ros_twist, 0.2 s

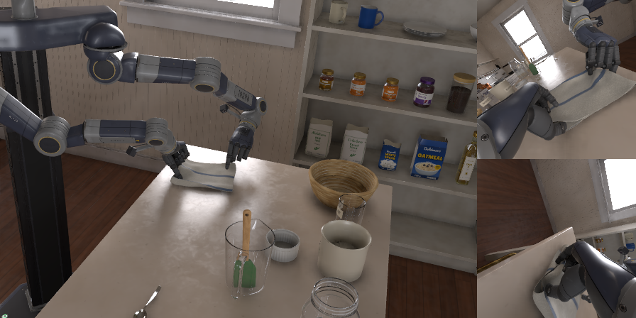R 222 400 16, 19 38 -91, -93 38 -4, 30, tips 15 16 124, 15 78 125, 6 44 74, -10 40 66, -22 39 59. L 252 566 26, 17 -37 -91, -73 57 -37, 21, tips 15 -22 125, 15 -72 125, 6 -43 74, -10 -40 65, -22 -39 59. Camera 1602 -218 904, -75 46 -48, 48 87 7

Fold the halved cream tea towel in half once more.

right_twist: {linear: {x: 0.000, y: 0.000, z: 0.000}, angular: {x: 0.00, y: 0.00, z: 0.00}}
right_gripper: {position: 0.000}
right_thumb: {thumb_x: 0.006, thumb_y: 0.089, thumb_z: -0.025}
right_index: {index_x: 0.009, index_y: -0.090, index_z: -0.026}
right_middle: {middle_x: 0.000, middle_y: 0.000, middle_z: -0.005}
right_ring: {ring_x: 0.000, ring_y: 0.003, ring_z: -0.011}
right_little: {little_x: 0.003, little_y: 0.003, little_z: -0.007}
left_twist: {linear: {x: 0.000, y: 0.000, z: 0.000}, angular: {x: 0.00, y: 0.00, z: 0.00}}
left_gripper: {position: 0.026}
left_thumb: {thumb_x: 0.000, thumb_y: 0.000, thumb_z: 0.000}
left_index: {index_x: 0.000, index_y: 0.000, index_z: 0.000}
left_middle: {middle_x: 0.000, middle_y: 0.000, middle_z: 0.000}
left_ring: {ring_x: 0.000, ring_y: 0.000, ring_z: 0.000}
left_little: {little_x: 0.000, little_y: 0.000, little_z: 0.000}
